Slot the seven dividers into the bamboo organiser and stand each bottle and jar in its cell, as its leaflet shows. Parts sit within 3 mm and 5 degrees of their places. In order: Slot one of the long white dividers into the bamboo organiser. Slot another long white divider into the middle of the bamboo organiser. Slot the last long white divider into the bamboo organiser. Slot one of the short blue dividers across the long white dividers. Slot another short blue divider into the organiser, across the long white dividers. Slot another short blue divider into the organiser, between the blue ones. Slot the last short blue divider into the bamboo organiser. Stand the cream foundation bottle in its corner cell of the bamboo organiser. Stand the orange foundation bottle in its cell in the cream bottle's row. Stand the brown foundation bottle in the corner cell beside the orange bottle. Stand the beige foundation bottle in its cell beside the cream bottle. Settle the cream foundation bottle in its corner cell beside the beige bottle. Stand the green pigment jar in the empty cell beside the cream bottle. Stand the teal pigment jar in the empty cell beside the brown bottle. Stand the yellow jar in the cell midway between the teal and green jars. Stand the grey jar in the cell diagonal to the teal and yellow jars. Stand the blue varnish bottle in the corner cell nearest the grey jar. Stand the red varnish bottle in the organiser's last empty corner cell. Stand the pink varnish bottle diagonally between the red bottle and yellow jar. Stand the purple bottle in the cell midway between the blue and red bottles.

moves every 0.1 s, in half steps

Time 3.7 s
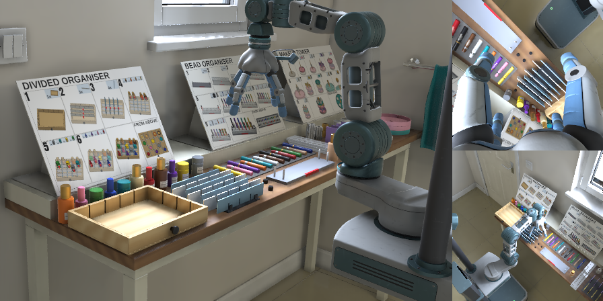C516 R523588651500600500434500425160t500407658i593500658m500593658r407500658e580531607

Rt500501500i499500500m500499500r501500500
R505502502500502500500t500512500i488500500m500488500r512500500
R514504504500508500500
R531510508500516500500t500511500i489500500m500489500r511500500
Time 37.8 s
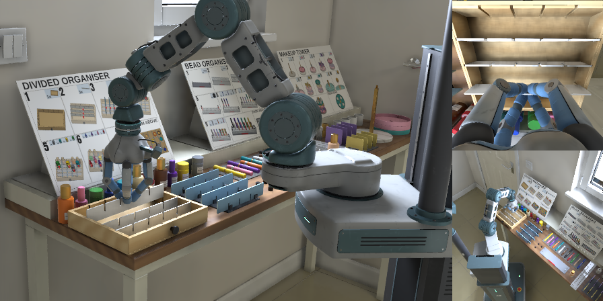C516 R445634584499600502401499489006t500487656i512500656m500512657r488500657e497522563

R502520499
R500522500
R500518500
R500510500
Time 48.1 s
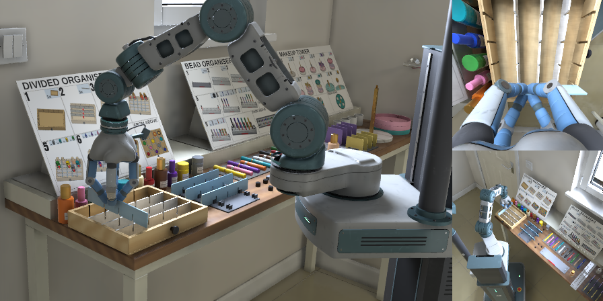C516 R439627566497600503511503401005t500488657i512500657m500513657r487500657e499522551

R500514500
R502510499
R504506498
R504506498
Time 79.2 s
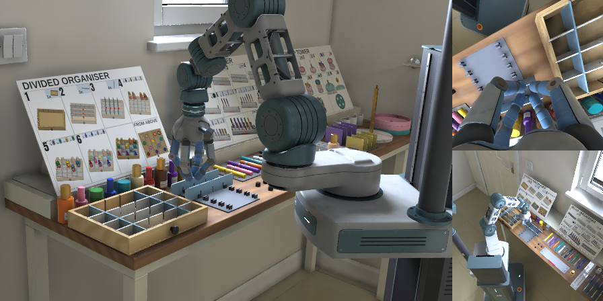C516 R483629620500600500404500528017t500482657i518500658m500518657r481500658e515517575

R525502530500462500500
R524506528500462500500
R523508526500464500500
R519508524500470500500
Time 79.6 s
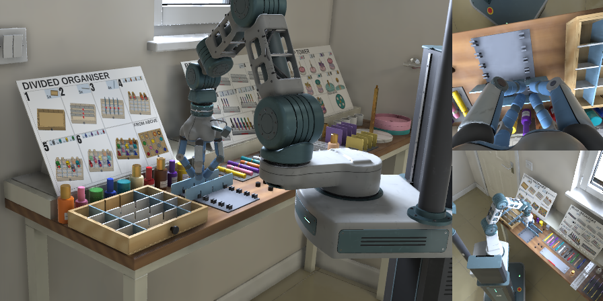C516 R487630626500600500400500501017t500482657i518500658m500518657r481500658e516517579

R516508517500476500500
R510510511500484500500
R506510508500490500500
hold
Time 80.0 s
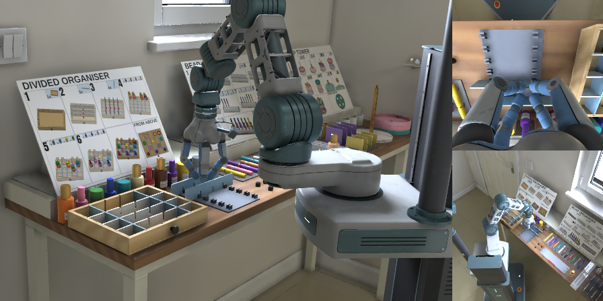C516 R489632628500600500400500490017t500482657i518500658m500518657r481500658e516518582

R501502502
hold
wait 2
R504504507
R509510513
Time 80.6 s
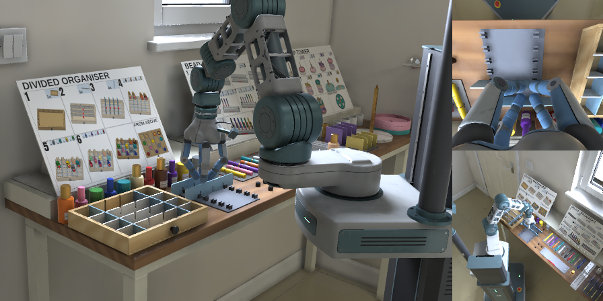C516 R490632628500600500400500490017t500482657i518500658m500518657r481500658e516518583

R511522517
R510528515
R505526509
R502518504
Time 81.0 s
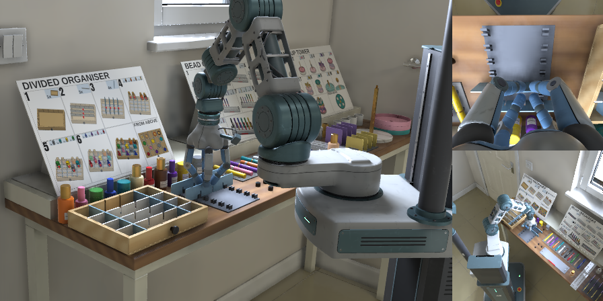C516 R491637632500600500400500490017t500482657i518500658m500518657r481500658e515520588

hold
hold
R500500500
hold
Rt500504501i494500500m500495500r505500500
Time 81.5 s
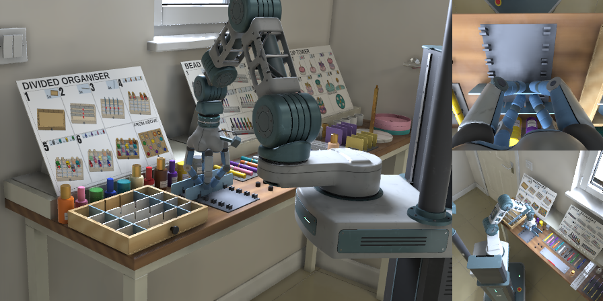C516 R491639632500600500400500490017t500482657i518500658m500518657r481500658e515521588

hold
Rt500505500i494500500m500495500r505500500
Rt500506500i499500500m500495500r505500500
R500498500t500502499i497500498m500498499r502500499
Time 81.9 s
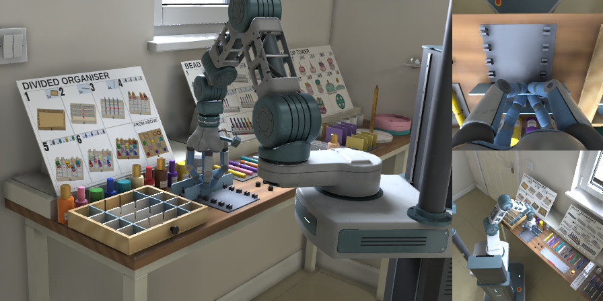C516 R492638632500600500400500490008t500487659i514500659m500514658r486500658e515521588

R500488500t500504498i492500496m500493497r506500497
R499472498t500507495i487500493m500489493r511500493
R499448498t500509495i485500492m500486492r513500492
R498430496500502500500t500505497i490500495m500491495r509500495
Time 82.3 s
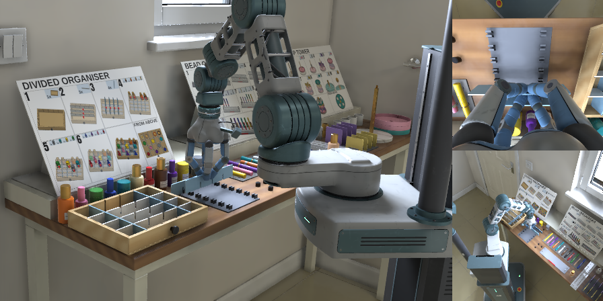C516 R491630631500600500400500491005t500488657i512500657m500512657r488500657e517518585

R492434489500508500500t500505497
R482452478499518498500t500506497i489500495m500490495r510500496
R471472466499528498500t500507497i488500494m500488494r511500495
R462488459500534500500t500508496i487500493m500488493r512500494
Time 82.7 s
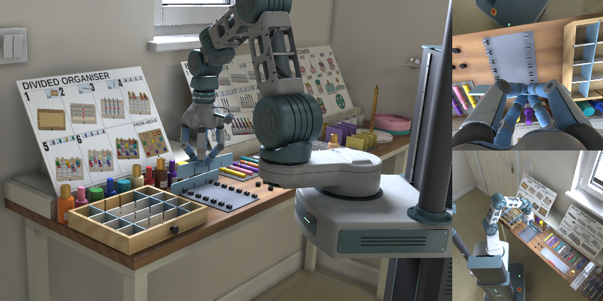C516 R487621626500600500400500506006t500488657i512500657m500512657r488500657e519514577

R461496455500538500500
R460498453498538501500
R460500453498538501500
R461500453500538500500
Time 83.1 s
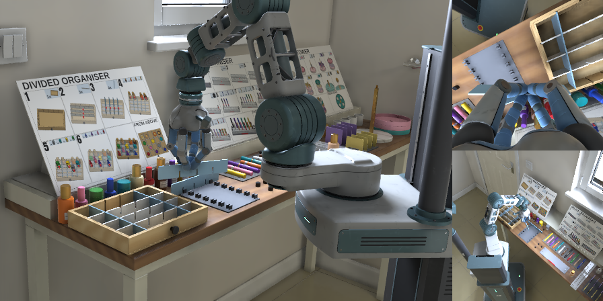C516 R479621616500600500406500534005t500488657i512500657m500512657r488500657e517514571

R461500453500538500500
R461500455500540500500
R460500453498538501500
R461500453498538501500
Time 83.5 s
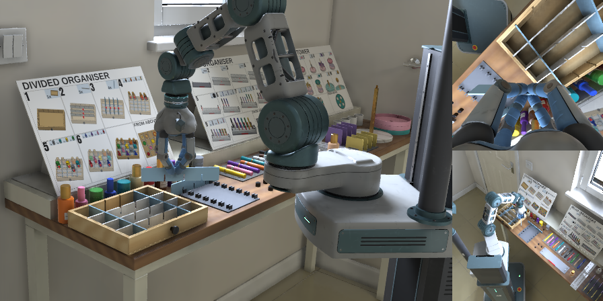C516 R470621605500600499419501559005t500488657i512500657m500512657r488500657e515515567

R461500453501538502500
R460500453501540502500
R460500453500540500500
R461500455500538500500
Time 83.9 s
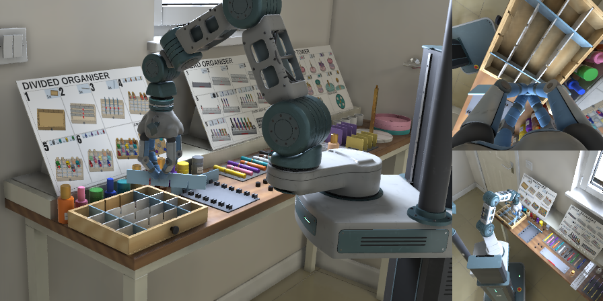C516 R462621595500600500440500580005t500488657i512500657m500512657r488500657e512516562

R460500453498538501500
R461498453498538501500
R461500453500538500500
R461500455501538502500
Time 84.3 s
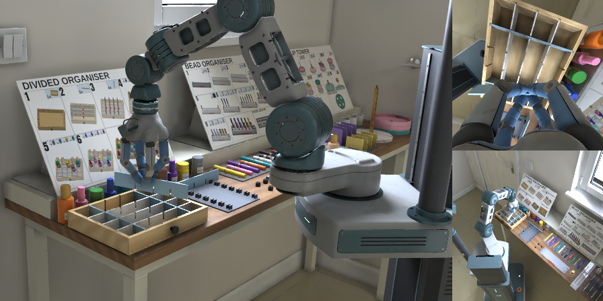C516 R454621585500600500465500594005t500488657i512500657m500512657r488500657e509518558

R463502456501536502500
R467504459500534500500
R472514468498528501500
R481526476498520501500
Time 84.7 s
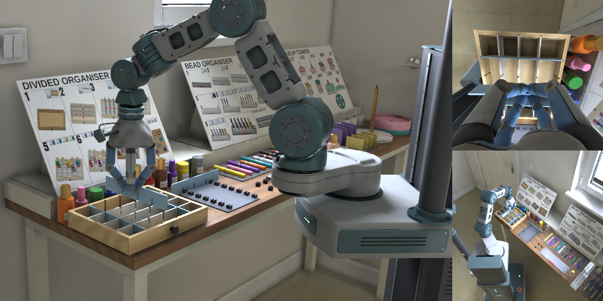C516 R447623577500600500487500599005t500488657i512500657m500512657r488500657e505520555

R490528489
R495522496501504502500
R500512500t500504498i491501496m500492496r508501496
R502504499500500500500
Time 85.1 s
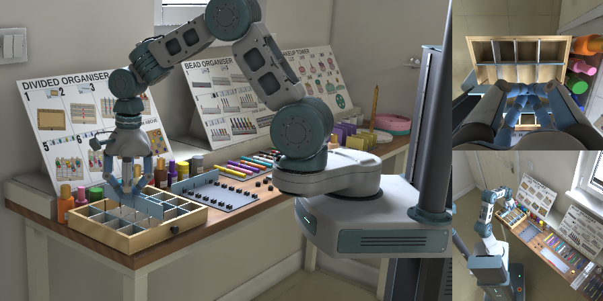C516 R447627576500600500490500600006t500488657i512500657m500512657r488500657e503522555

hold
hold
hold
R501500502496500497500
R502502499494498494500e493512504
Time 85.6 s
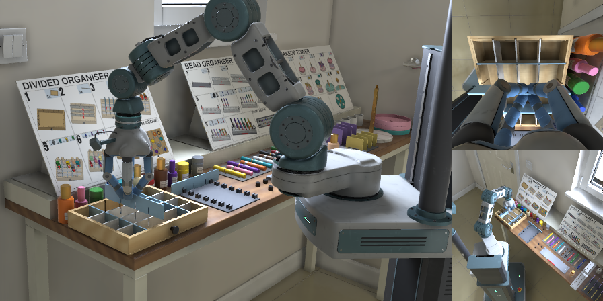C516 R447627576501600498490502600006t500487657i512500658m500512657r488500657e502522555

R502504499
R501506497
R500510500
R498514501
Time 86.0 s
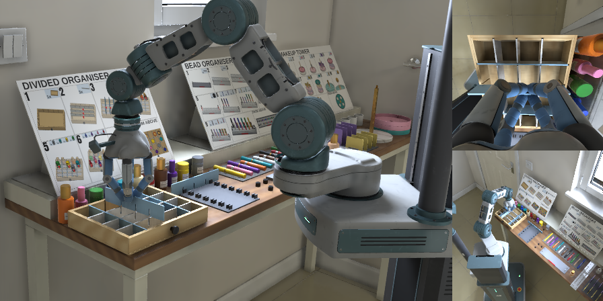C516 R447629576503600497489503599006t500487657i512500658m500512657r488500657e501524555

R498510501
R497506504
R497506504
R500510500503500501500
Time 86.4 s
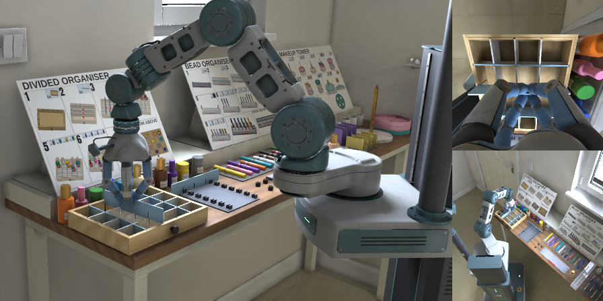C516 R446631576503600498489503599006t500488657i512500658m500512657r488500657e500525556

R501512497505500502500
R503516496
R502518499504500503500
R502520499
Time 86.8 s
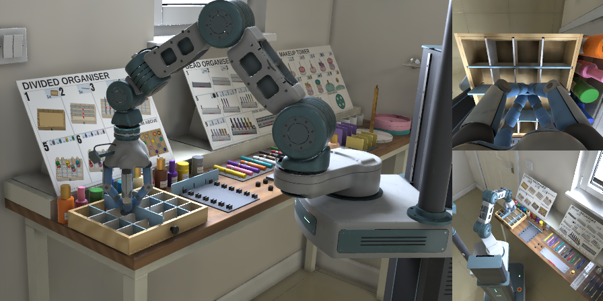C516 R447635576501600501489500599006t500487657i512500658m500512657r488500657e500525555

R504520498
R503520501
R503518501t500505498i489501495m501490495r509501495
R503512501t500506497i488501493m501489494r511501494
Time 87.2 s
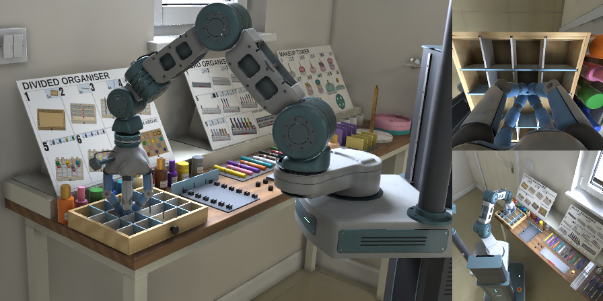C516 R447638575501600501489499599006t500487657i512500658m500512657r488500657e498527555

R503506501t500507496i487501492m501487493r512501493
Rm501488493r512501493
Ri487501493m501488493
Rt500507497m501488494r511501494
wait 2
Rt500503498i493500497m501494497r506500497
Rt500500499i500500499m500500499r501500500
R503500501t500498500i502500500m500502500r498500500
Rt500496500i504500500m500504500r496500500
R502498499
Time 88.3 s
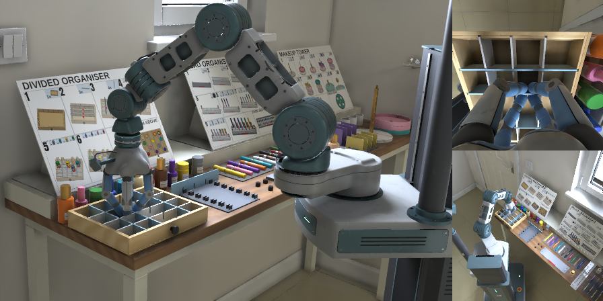C516 R447638576501600501489499599010t500486656i515500657m500515657r486500657e498527555

R502496499
R502496499r498500500
Rt500498501
hold
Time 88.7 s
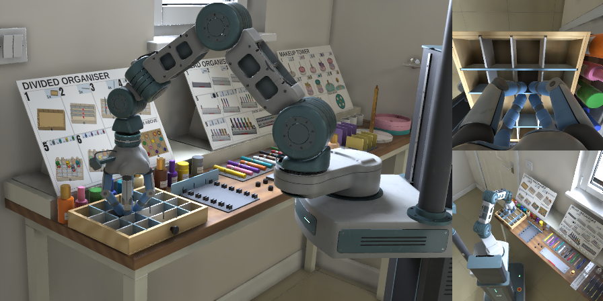C516 R447638576501600501489499599013t500484657i517500657m500516657r484500656e498527555

Rt500498501
R502498499
R502486499
R503472501t500498500
R504450507500496500500
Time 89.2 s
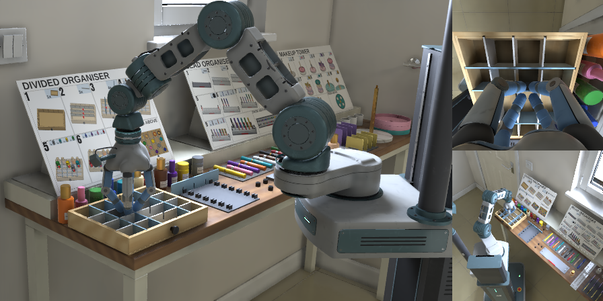C516 R447635575501600501489499599015t500482657i517500657m500516657r483500656e500525555

R507438517500490500500i501500500m500501500
R517444532500480500500r499500501
R526462545500470500500t500500501
R530482552499464498500i501500500m500501501
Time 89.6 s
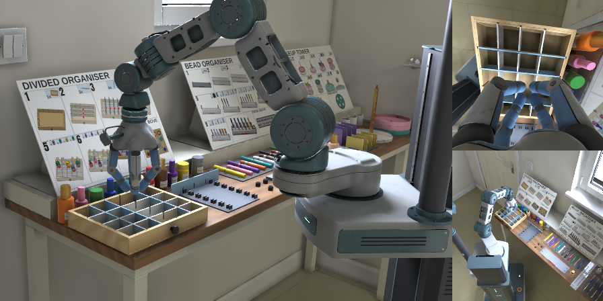C516 R450624582500600501475499597016t500482657i517500657m500517657r483500657e506520556

R532494556499462498500r499500500
R533500557499462498500
R533500557500462500500
R534500556500462500500
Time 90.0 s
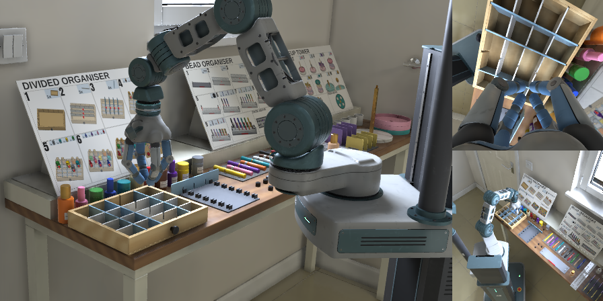C516 R457623594500600501449500586017t500482658i518500657m500518658r482500657e508518562

R534500556500462500500
R533500557500462500500
R533500557499462498500
R533500557499462498500
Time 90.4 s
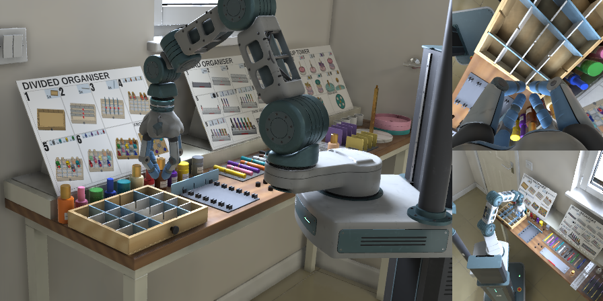C516 R464623606500600500427500568017t500482658i518500657m500518658r482500657e510517568

R533500557500462500500
R533500557500462500500
R534500556502462499500
R534500556502462499500
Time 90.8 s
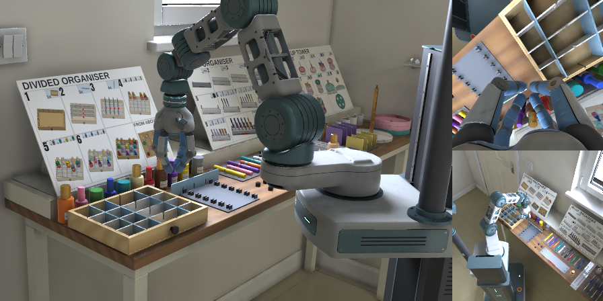C516 R471623619500600500411500545017t500482658i518500657m500518658r482500657e511517575

R534500556500462500500
R533500557500460500500
R533500557500460500500
R531500554500462500500
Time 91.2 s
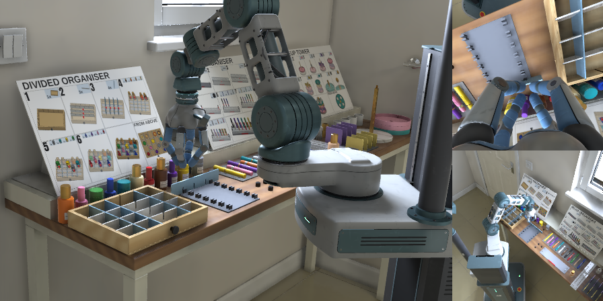C516 R477623631500600500402500517017t500482658i518500657m500518658r482500657e513517583

R530500552500466500500e506512528
R526500545500470500500e506510524
R523498535500476500500
R516500526500484500500
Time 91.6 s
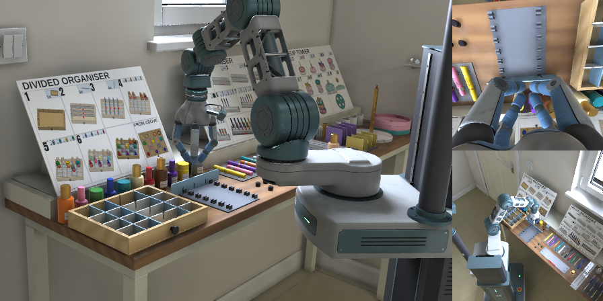C516 R483623641500600500400500495017t500482658i518500657m500518658r482500657e514519589

R508500516502490499500
hold
hold
R500500500500500500500
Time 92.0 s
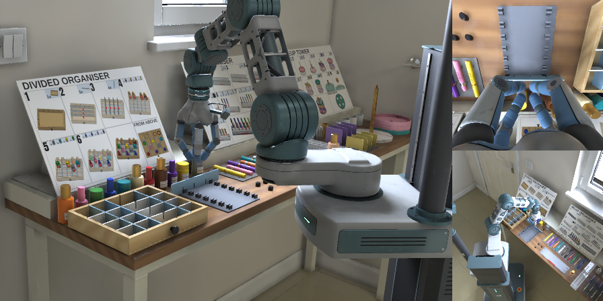C516 R484623643500600500400500490017t500482658i518500657m500518658r482500657e514519590

hold
hold
R504510503
R506524506
R509540513
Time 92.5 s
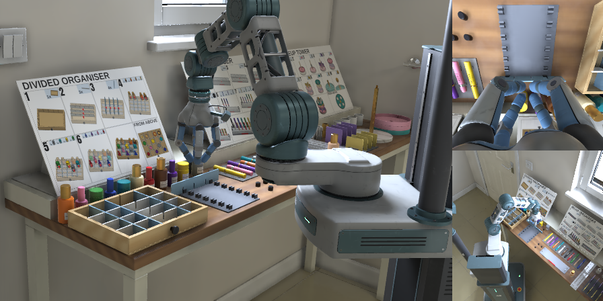C516 R485625643500600500400500490017t500482658i518500657m500518658r482500657e514520591

R512552514
R510552511
R506544506
R502532504
